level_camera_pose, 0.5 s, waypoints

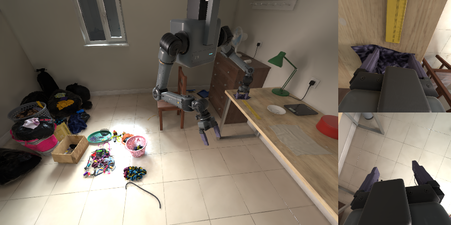R 247 624 577, 34 82 -46, -80 0 -59, 94. L 759 794 1322, 1 100 0, -100 1 1, 83. Base. Camera 1607, 0 60 80, 100 0 0
R562656394534582454420500441094 L690699580501600500400501501083 B500500500

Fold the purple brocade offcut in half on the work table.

L692699580501600500400501501092
